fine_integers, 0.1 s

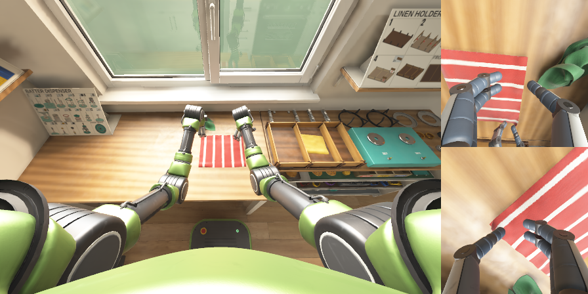R 665 -123 822, -11 9 -99, -82 55 15, 30, tips 0 -24 146, 12 22 146, -12 23 147. L 668 104 871, -1 -8 -100, 100 0 -1, 42, tips 0 30 146, 12 -29 147, -12 -29 147. Base. Head 0 58. Camera 104 0 1597, 53 0 -85, 0 -100 0
66479,-12279,82179,14445,-27154,-2079,2958,0,-2413,14574,1152,2232,14623,-1151,2278,14651,66816,10414,87132,21858,21766,-986,4202,0,3028,14557,1152,-2891,14668,-1151,-2876,14696,0,0,0,-13,10129

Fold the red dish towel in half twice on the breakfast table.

66795,-12285,81086,13620,-27626,-1814,2992,0,-2440,14581,1151,2268,14632,-1152,2314,14660,66810,10409,87134,21859,21767,-988,4264,0,3081,14531,1151,-2856,14721,-1152,-2902,14706,14,-3,0,-11,10128
